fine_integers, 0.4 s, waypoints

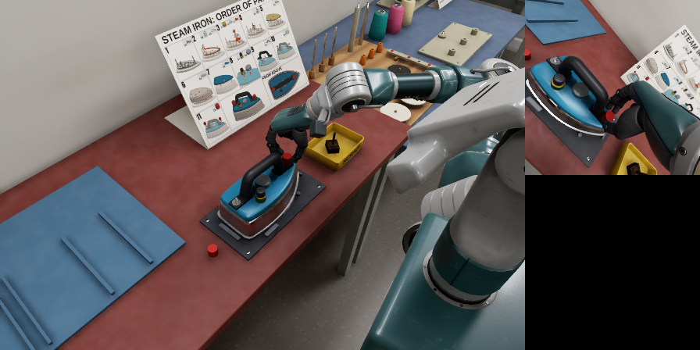R 419 -246 106, 0 0 -100, 99 15 0, 21, tips 15 28 125, 23 64 125, 6 64 125, -10 40 66, -21 39 59. Base. Camera 113 308 707, 38 -57 -72, -83 -56 0
41926,-24646,10648,20420,23860,-36,2061,1507,2808,12466,2348,6376,12541,584,6363,12515,-1003,3995,6574,-2146,3911,5939,0,0,0

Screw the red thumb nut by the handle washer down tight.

41962,-24651,10652,20425,23853,-31,1455,1508,2684,12459,2352,5591,12551,584,5572,12524,-1005,3998,6589,-2132,3894,5944,2,1,-1
